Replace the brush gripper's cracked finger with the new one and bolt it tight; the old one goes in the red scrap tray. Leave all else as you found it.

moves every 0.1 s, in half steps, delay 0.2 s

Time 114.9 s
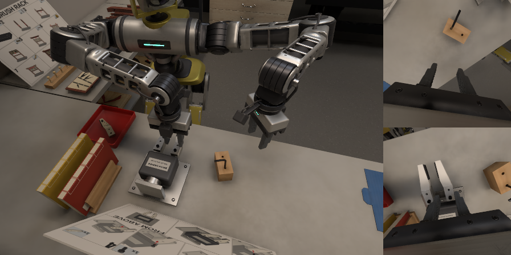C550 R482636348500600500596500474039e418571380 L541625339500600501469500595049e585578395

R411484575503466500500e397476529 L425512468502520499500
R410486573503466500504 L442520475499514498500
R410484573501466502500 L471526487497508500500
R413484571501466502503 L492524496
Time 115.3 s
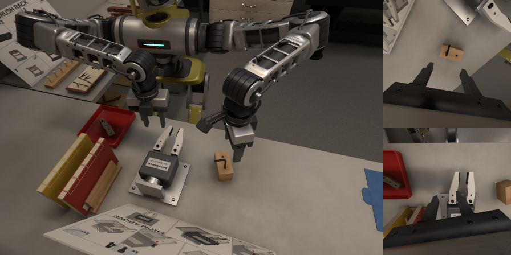C550 R465630362500600500600500496042e398563385 L523626332502600501485499599065e573570382

R417486566501470502500 L500514500
R428488558503474500500e425502547
R448492543503480500500
R467494526501488502500 L500500500
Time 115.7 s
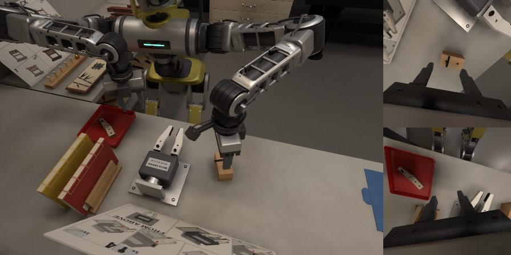C550 R446627377500600499598500520049e377562395 L520630330503600500489500599065e570571380

R484498512
R495500504500498500504
hold
R500500500501500502497
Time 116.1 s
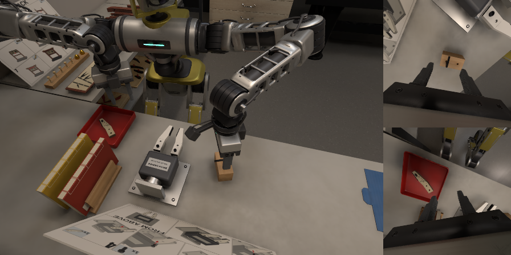C550 R438625384500600500595500530049e368563401 L519630330502600500489500599065e570571380

hold
hold
L500514500500498500478
L500528500502498499463
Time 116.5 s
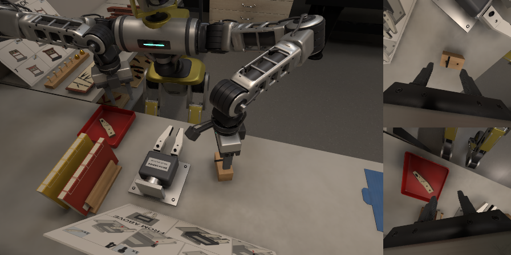C550 R438625384500600500595500530050e369563401 L519630330502600500489500599065e570571380

L503536500502498499500e499506496
L502538499500496500500e500506497
L502536499
L500534500
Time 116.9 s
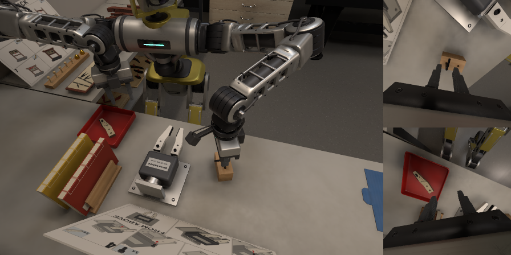C550 R438625384499600500595500530050e369563401 L520635330503600501488500599028e570572379

L501528502
L501520502
L500512500
L502506499
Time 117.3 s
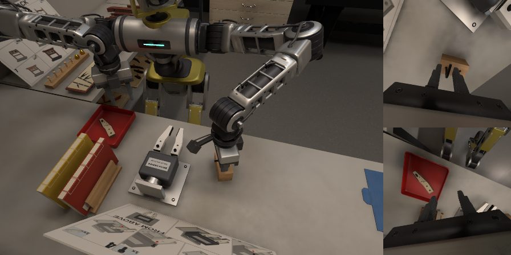C550 R438625384499600500595500530050e369563401 L520643330503600501486500599028e570575378

L502502499
hold
L500500500500500500472
hold
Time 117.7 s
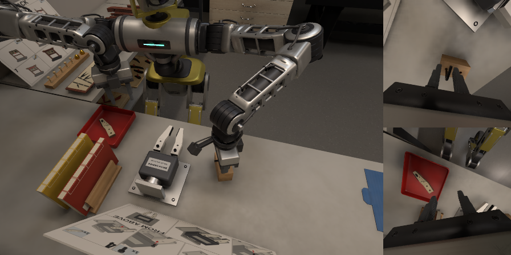C550 R438625384499600500595500530050e369563401 L520644330503600501486500599028e570575378

hold
hold
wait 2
L499480498
L497458500
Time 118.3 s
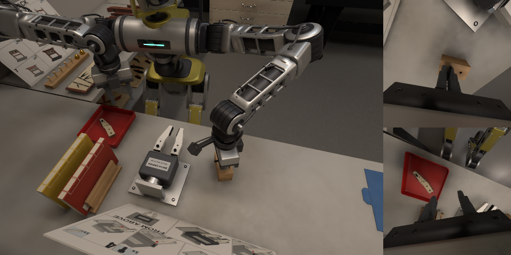C550 R438625384499600500595500530050e369563401 L520644330503600501486500599004e570575378

L498438501
L494428502500502500500e495472511
L477432509501510502500e486468505
R500500500 L454442519501520502500
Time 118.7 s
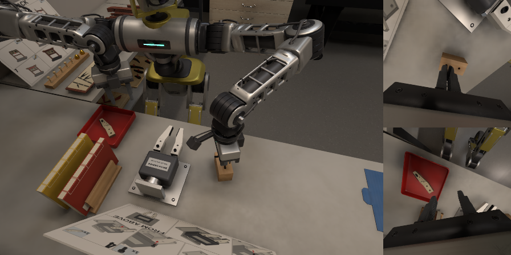C550 R438625384500600500595500530050e369563401 L520638330503600501486500599004e570573379

L430458526501532502500
L410470533501540502500
L401476538501542502500
L401476538500542503500e443474477
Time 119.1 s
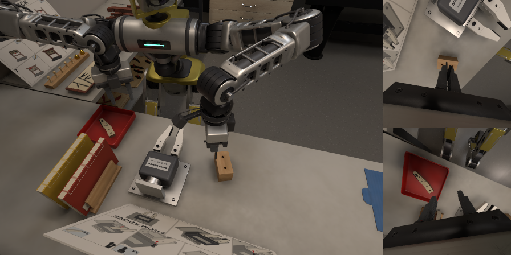C550 R438625384499600500595501530050e369563401 L510623333502600500501500600004e566567378

L409484535500540503500e443476480
L421496531500534503500
L450514519501522502500
L479526508501510502500
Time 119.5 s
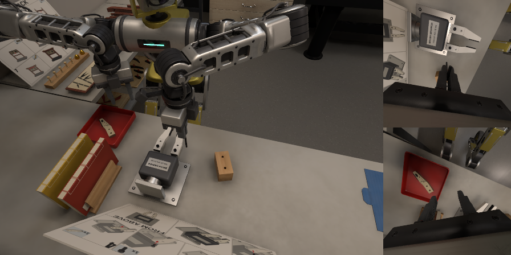C550 R438625384499600500595500530050e369563401 L489619342501600500532500595004e553561373

L496518501
L500506500
R500500500
hold
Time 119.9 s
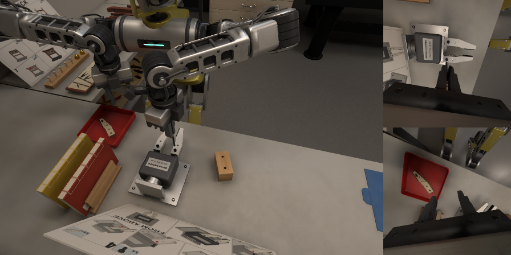C550 R438625384499600500595500530050e369563401 L482622344500600500542500591004e549562370

L500500500500504500500
L500506500500518500500
L501514502500534500500
L502516503500542500500
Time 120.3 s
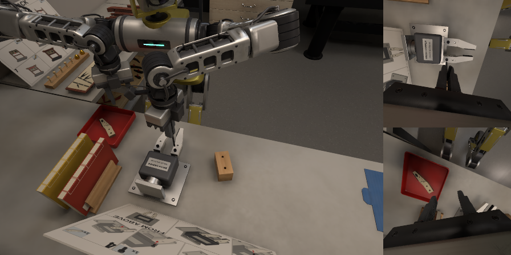C550 R438625384500600500595500530050e369563401 L482622344500600500545500589004e549562370

L502514503500540500500
L500512503500530500500
L498508501500518500500
L500504500500508500500
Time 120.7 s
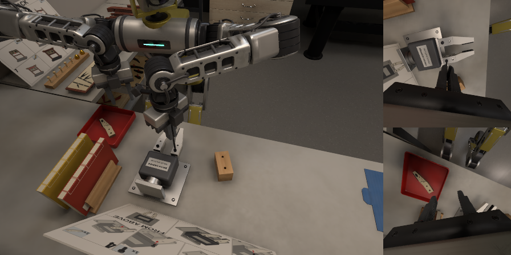C550 R438625384500600500595500530050e369563401 L483626345500600500569500573004e550565369

L500502500
hold
hold
L500502500e497492502
L500504500
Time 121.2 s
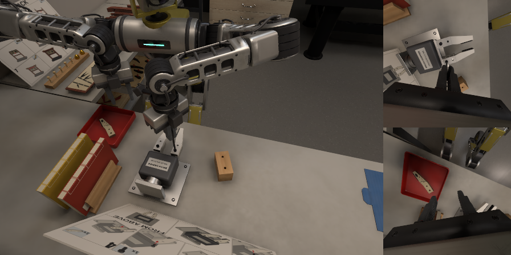C550 R438625384499600500595500530050e369563401 L482627345500600500573500569004e550566368

L500506500
L500508500
L500508500
hold
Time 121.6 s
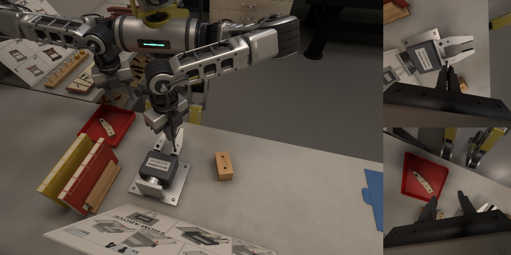C550 R438625384500600500595500530050e369563401 L482627345500600500573500569004e550566369

L500502500
hold
hold
L501502502500548500500
L505502504500594500500
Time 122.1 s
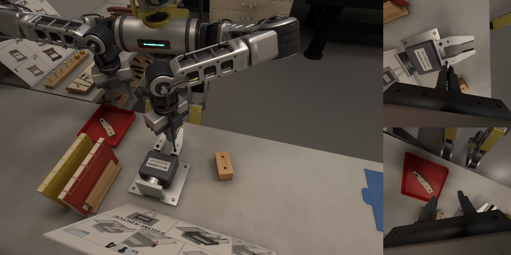C550 R438625384499600500595500530050e369563401 L482628345500600500573500569004e550566368

L505500504500610500500e509518496
L507500502500610500500e508514497
L506500501500610500500e508516497
L506500498500610500500e506518495
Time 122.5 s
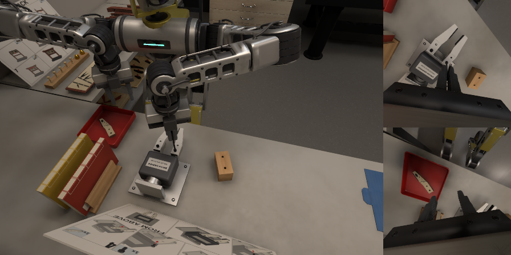C550 R438625384500600500595500530050e369563401 L483629345500600500600500509004e551569368

L505500496502610499500e505518496
L505500496500610500500e505518496
L504500495500612500500e505516496
L504500495500612500500e504514495
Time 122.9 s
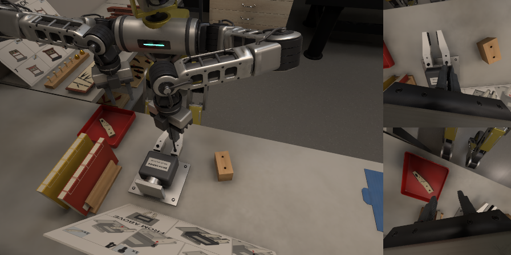C550 R438625384499600500595500530050e369563401 L484629344500600500574500432004e553573367

L502500493500610500500e501516494
L501500492500604500500e499514496
L501500494500580500500e498510497
L500500497499554498500e499506498
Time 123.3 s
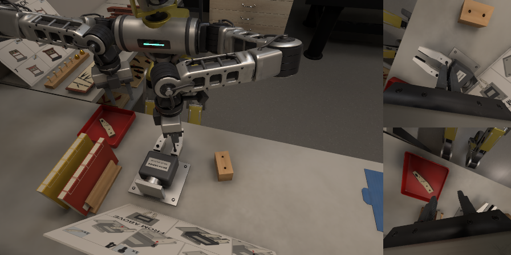C550 R438625384500600500595500530050e369562401 L485629343500600500499500400004e554576366

L499500498499540498500e499504498
L500500497500538500500e499502498
L500500497500538500500
L500500497500538500500
